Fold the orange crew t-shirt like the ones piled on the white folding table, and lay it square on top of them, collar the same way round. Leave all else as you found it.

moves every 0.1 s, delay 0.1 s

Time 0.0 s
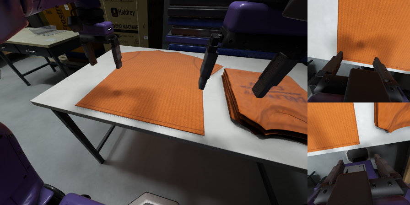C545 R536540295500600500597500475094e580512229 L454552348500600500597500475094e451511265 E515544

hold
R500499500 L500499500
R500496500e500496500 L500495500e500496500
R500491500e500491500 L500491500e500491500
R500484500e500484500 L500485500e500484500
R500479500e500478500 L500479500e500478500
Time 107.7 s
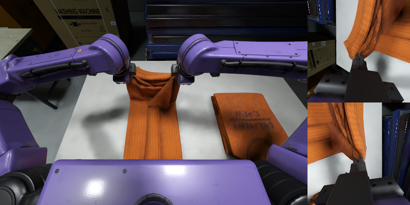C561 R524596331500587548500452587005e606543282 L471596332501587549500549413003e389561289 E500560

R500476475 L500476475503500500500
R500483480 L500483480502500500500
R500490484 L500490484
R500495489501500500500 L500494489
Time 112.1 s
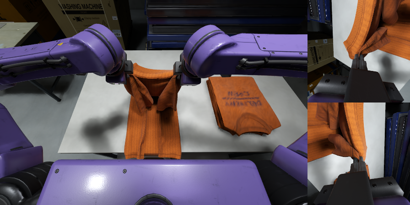C561 R524586324500585553500447585005e606538278 L471586326501585553499553415003e389554286 E500560

R500500513 L500500514 B489500500
R500500515 L500500514 B488500500
R500500516 L500500516e503507505 B487500500
R500499517 L500499517e504508506 B487500500
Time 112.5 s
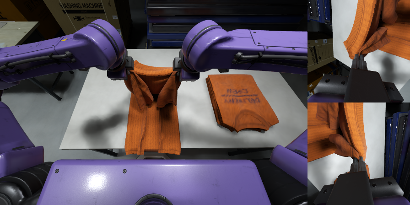C561 R524586329500585553500447585005e605539279 L471586331500585553500553415003e389556287 E500560

R500499517 L500499517 B486500500
R500500518e498506507 L500499518 B485500500
R500500519e497507508 L500500519 B484500500
R500499519 L500499519 B484500500
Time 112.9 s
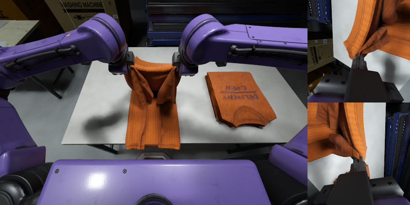C561 R524586334500585553500447585005e605540281 L471586336500585552499552415003e390557289 E500560

R501499520 L500499520 B484500500
R500500521 L500500521 B484500500
R500500521 L500500521 B483500500
R500500521 L500500522 B482500501
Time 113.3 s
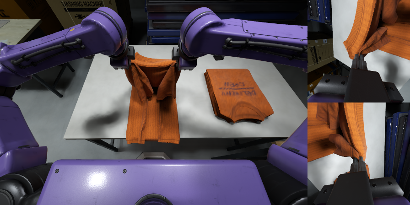C561 R524586342500585552500448585005e603542283 L471586343500585552500552415003e392559291 E500560

R501499522 L500499522 B482500501
R501499522 L500499522e507507507 B482500500
R500500523 L500500523 B482500500
R500500523e494507509 L500500523 B482500500
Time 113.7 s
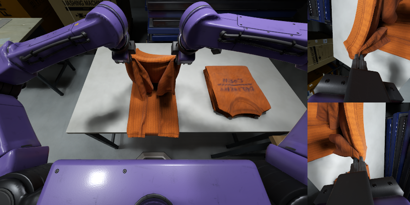C561 R524586349500585553500447585005e601542286 L471586350501585552499552415003e395560293 E500560

R500499523 L500500523 B481500500
R500499523 L500500523 B481500500
R500499523 L500500523 B481500500
R500499524 L500499523 B481500500
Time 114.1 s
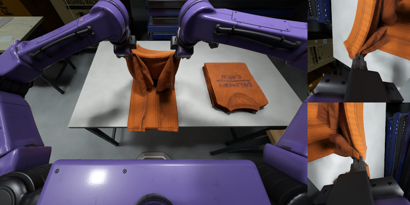C561 R524586356500585553500447585005e598544288 L471586358500585552499552415003e397561295 E500560

R500500525 L500500524 B481500500
R500500524 L500500524e511506508 B482500500
R500500523 L500499523 B482500500
R500500523e492507509 L500499523 B481500500
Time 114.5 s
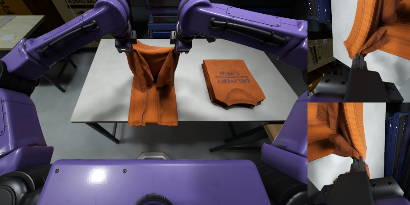C561 R524586364500585553500447585005e596545291 L471586365500585552500552415003e400563297 E500560

R500500523 L500500523 B481500500
R500499522 L500499522 B482500500
R500499522 L500500522 B483500500
R500500522 L500500522 B483500500
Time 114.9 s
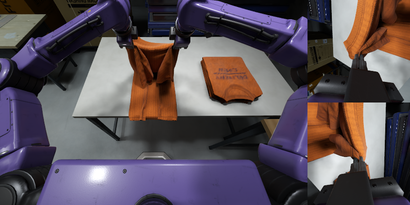C561 R524586370500585553500447585005e593547294 L471586372501585552499552415003e403564300 E500560

R500500521 L500500522 B483500500
R500500520 L500499520e513504507 B483500500
R500499519 L500499519 B484500500
R500499519 L500499519 B485500500
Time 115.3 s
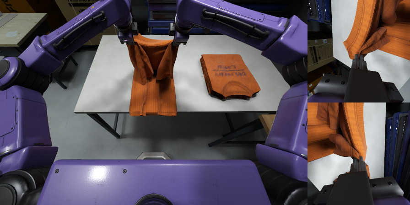C561 R524586378500585553500447585005e589548296 L471586379501585552499552415003e408564301 E500560

R500499520 L500500519 B485500500
R500500519 L500500519 B486500500
R500500517e490507507 L500499517 B486500500
R500500516 L500499516 B487500500
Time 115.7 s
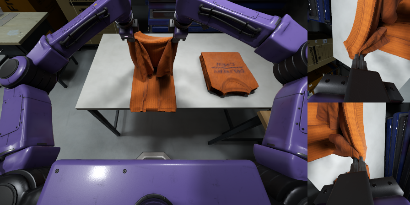C561 R524586384500585553500447585005e585549298 L471586385501585552500552415003e411564303 E500560

R500500516 L500500516 B487500500
R501499515 L500500515 B489500500
R500500514 L499500514 B489500500
R500499513 L499499513 B490500500
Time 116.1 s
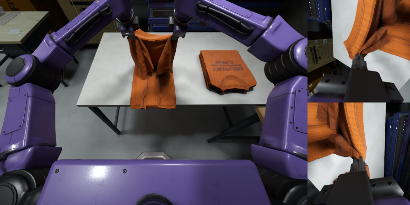C561 R524586388500585553500447585005e583550300 L471586390501585553500553415003e414564304 E500560

R500500512 L500499512 B490500500
R500499511 L500499511e509503503 B492500500
R500500510 L500500510 B492500500
R500500509 L500501509 B493500500
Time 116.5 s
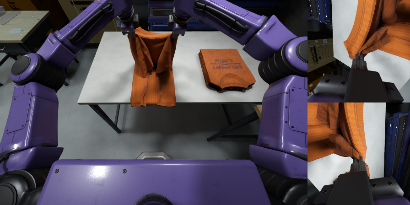C561 R524586393500585553500447585005e579551301 L471586394501585553499553415003e418565305 E500560

R500500508 L500500508 B494500500
R500499506 L500499506 B495500500
R500499506 L500499506 B496500500
R500500505 L500500505 B497500500
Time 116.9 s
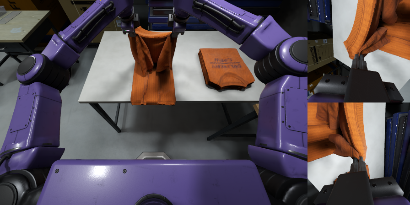C561 R524587395500585553500447585005e578552302 L471587396501585553499553415003e420565305 E500560

B498500500
R500500502 L500500502
hold
hold
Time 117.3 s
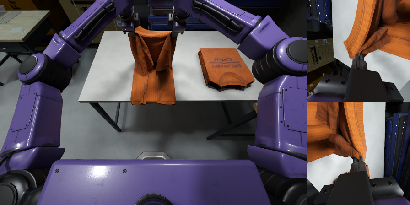C561 R524587396500585553500447585005e577552302 L471587397501585553500553415003e421565305 E500560

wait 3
R500499497 L500498497
R500499494 L500497495501500500500
R500498490 L500496491
R500497486501500500500 L499496487502500500500
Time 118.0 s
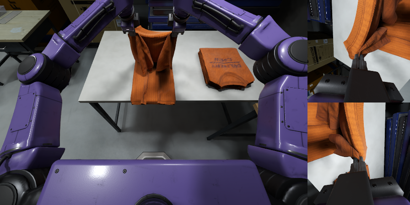C561 R524587394500585553500447585005e578551301 L471586396501585553499553415003e419565305 E500560

R499497481 L499496482
R499498477 L498497477
R498500473501500500500 L498500473501500500500e476503492
R497503470 L496503470e474504491
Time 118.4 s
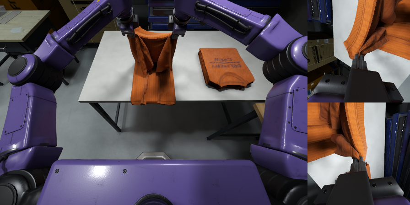C561 R524586388500584554500446584005e583549299 L471585390501584555499555416003e413564303 E500560

R496506467501500500500e520497491 L496507467501500500500e475506490
R496509466501500500500e519498491 L495510466e474505489
R496513464e518500491 L495514464e473506488
R495516464e517499491 L495518463500500500500e473507487
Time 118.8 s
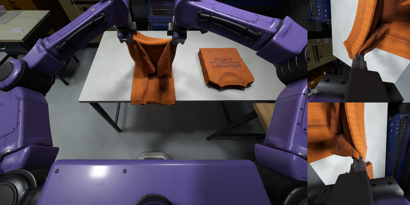C561 R523588377500583555500445583005e589548296 L469588379501583556499556417003e405566300 E500560

R495520463e515500492 L495521463e474508487
R495523463500500500500e514500493 L495524463e477509486
R497525464e513502493 L496526465e479509488
R498527465e513503494 L498528466e483509488
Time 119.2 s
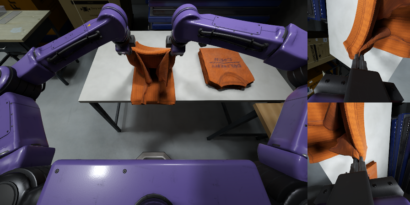C561 R521595366500583556501444583005e594548293 L468595368501583556499556417003e397569296 E500560

R500529467499500500500e511505495 L500529468e485509490
R501530468497500500500e510506496 L501530469498500500500e488509492
R503532470495500500500e509507497 L502532471495500500500e492509494
R504532472494500500500e508508498 L503533472493500500500e495509496
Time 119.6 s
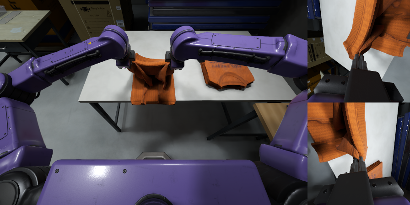C561 R521603357500584555501445584005e597549292 L468603359501583556499556417003e393571293 E500560

R505532475493500500500e508508498 L504533475492500500500e498509498
R504532477492500500500e505509500 L505531477492500500500e499509500
R504531479491500500500e504510501 L504531479492500500500e500509500
R503531480491500500500e502510502 L504530481492500500500e501509502
